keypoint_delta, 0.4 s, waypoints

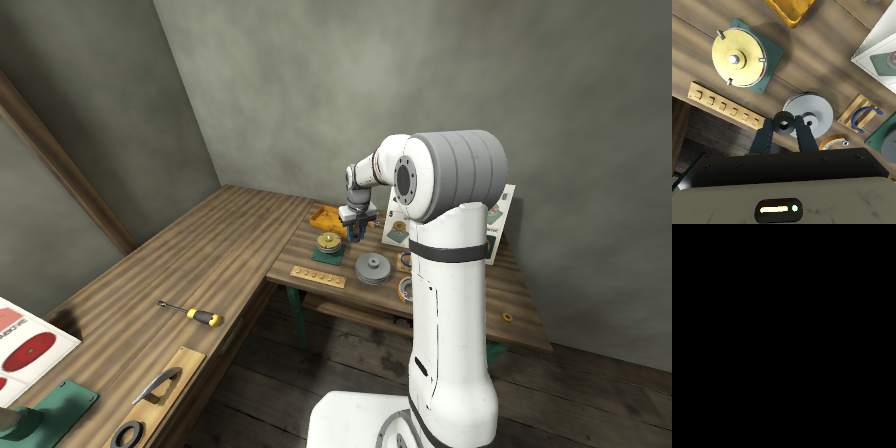R 67 515 562, 0 100 0, 95 0 32, 31. Base. Camera 662, 0 63 77, 100 0 0

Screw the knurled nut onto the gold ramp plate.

R426501544530500510470500496 B501500499
